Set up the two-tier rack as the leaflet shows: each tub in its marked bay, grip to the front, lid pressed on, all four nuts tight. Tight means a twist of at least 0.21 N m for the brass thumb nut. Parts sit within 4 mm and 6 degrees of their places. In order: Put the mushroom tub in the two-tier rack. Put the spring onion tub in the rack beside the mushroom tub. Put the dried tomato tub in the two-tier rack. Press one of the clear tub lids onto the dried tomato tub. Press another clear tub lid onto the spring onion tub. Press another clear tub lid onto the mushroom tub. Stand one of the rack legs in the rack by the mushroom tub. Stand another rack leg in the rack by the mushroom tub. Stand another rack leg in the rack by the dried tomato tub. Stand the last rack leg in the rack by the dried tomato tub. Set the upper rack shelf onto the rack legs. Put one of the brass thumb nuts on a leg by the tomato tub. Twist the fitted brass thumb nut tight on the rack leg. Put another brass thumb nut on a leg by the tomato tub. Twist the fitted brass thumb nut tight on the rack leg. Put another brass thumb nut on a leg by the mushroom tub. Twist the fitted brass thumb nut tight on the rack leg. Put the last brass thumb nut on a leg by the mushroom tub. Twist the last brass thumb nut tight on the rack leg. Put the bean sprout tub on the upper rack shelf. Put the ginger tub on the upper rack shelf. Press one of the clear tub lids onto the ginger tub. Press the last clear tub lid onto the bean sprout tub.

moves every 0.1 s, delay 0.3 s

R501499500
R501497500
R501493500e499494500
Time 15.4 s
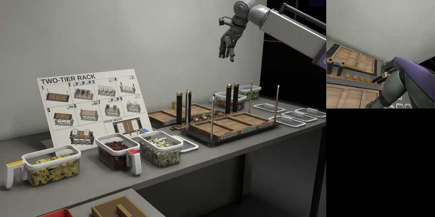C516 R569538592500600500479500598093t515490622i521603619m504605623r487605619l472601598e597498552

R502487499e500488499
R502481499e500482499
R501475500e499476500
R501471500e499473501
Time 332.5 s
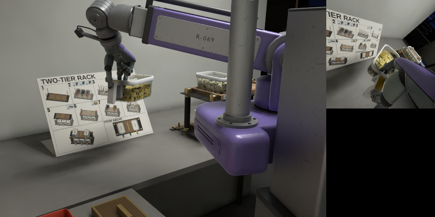C516 R467545501495599488539513591050t515516622i524581623m507581623r492528564l483531556e487496475

R524476547501491500500
R527482548502491500500
R528487547502492500500
R531491548502493500500
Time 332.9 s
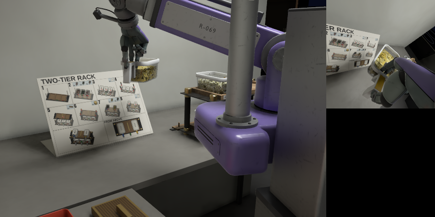C516 R476533519496599487525514596050t515516622i524581623m507581623r493529564l483531556e497487489

R533495547502493499500
R536498545502494499500
R539498543502494500500
R541499540502494500500
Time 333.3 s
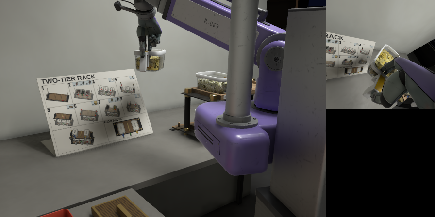C516 R488528539498599487514514598050t515516622i524581623m507581623r493529564l483531556e509484505

R543499538502494500500
R546499535501494500500
R548499532501495500500
R550499529502495500500
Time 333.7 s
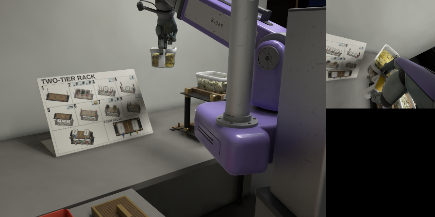C516 R504528556499599487504513599050t515516622i524581623m507581623r493529564l483531556e524484518

R551499526502495500500
R553499523502494500500
R555499520501494499500
R556498516501494499500t505536487
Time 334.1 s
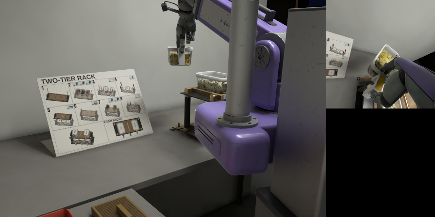C516 R524528569500599487496513599050t515516622i524581623m507581623r493529564l483531556e541484528

R557498512501494500500
R557498508502494500500
R558499505502494500500
R558499501501494500500
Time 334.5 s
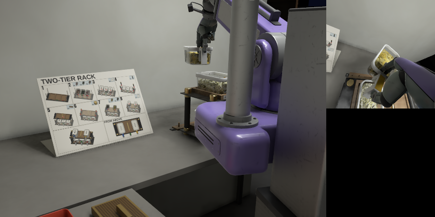C516 R547528577501599487487513598050t516516622i524581623m507581623r493529564l483531556e561484535

R557499497501493499500
R557498493501492499500t501536488i498477497
R557498489501492500500
R556498487501491500500
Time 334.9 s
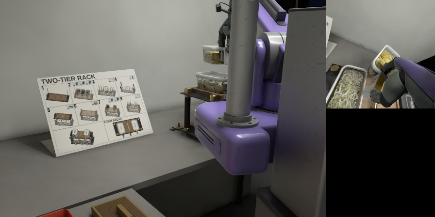C516 R571528579502599488478513597050t518516622i524581623m507580623r493529564l483531556e582484535

R554499486501490499500
R552503494500489499500
R550510510500489500500
R542521520500490500500
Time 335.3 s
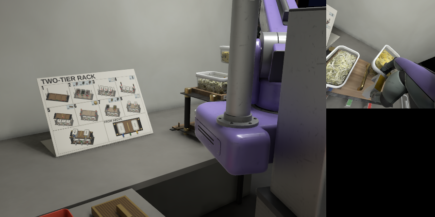C516 R594528574504599489465512593050t517516622i524581623m507581623r493529564l483531556e602484532

R533533519501489500500
R521538511501490500500
R510535505501493500500
R503525501501496500500
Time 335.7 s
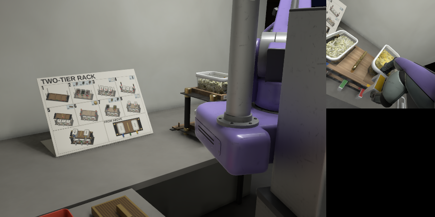C516 R614535578505599489451512586050t517516622i524581623m507581623r493529564l483531556e620491541

R501511500
R500501499
R500498499501500500500
hold
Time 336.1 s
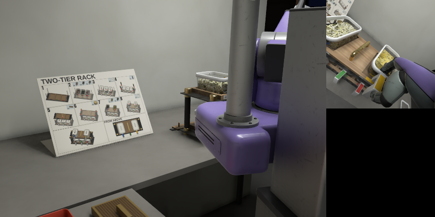C516 R618548580506599489443512581050t516516622i524581623m507581623r493529564l483531556e623500543

R499499499
R497503499503499501500
R496507498504498502500
R497509498503498502500
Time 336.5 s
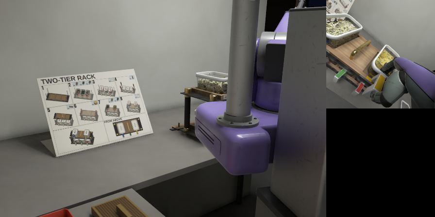C516 R618548580507599490443512581050t516516622i524581623m507581623r493529564l483531556e623500543

R499510499t500528492i499483498m499483495
R500509499t500510499i500494500m500494499r500500499
R500507499t500499500i500501500m500501500r500500501l501500500
R500503499r499500500l499500500
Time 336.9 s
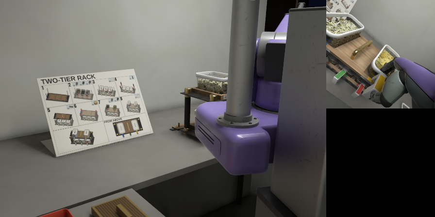C516 R617552580506600493441509580050t516516622i524581623m507581623r493529564l483531556e623504541

Rt501500500i500501500m500501500r500500499l499500500
R500500500500500500500i500501500m500501500r500500499l500500501
Rt501498500i500503500m500503500l501500500
Rt500493500i500507500m500507500r500500503l501500504
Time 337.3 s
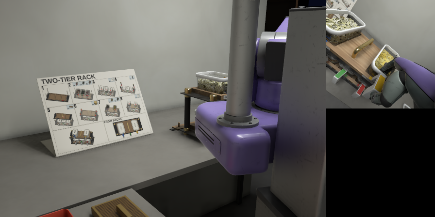C516 R617554580505600493441509580054t516513622i524582623m506582623r492528565l483531556e623505541

Rt499491500i500507500l500499506
Rt499494500i500504500m500503500r499501509l499500506
Rt499499500i499500500r499501506l499501509
Ri500498500l500501506
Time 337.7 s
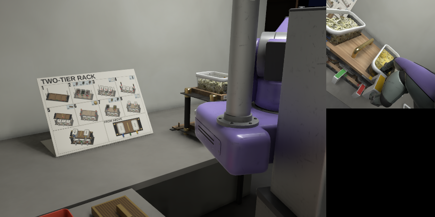C516 R617555580505600493441509580063t517509622i524587623m507587623r493528566l483531558e623506541

Rr499502506l500501506
Rt500501500l500501502
R500500498r500501503l500501502
Rr500501501l500501502
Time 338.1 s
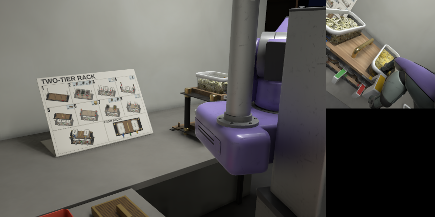C516 R617555580505600493441509580067t515506622i524588623m507588623r492529574l482531566e623506541

Rl500500503
hold
hold
R500490499
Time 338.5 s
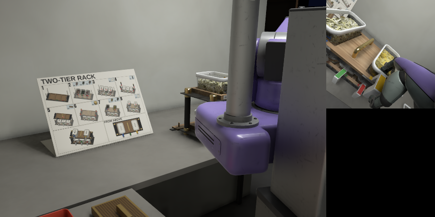C516 R617555580505600493441509580066t515507622i524588623m507588623r491531578l482532570e623506541

R500481500500501500500t500502499i500497500m500498499
R500474501500503500500t500505499i500493500m500495499
R500473504500506500500t500508500i500490500m500492500
R500477509501511501500t500510500i500489500m500490500
R500484514501515501500t500509500i500494500m500489500
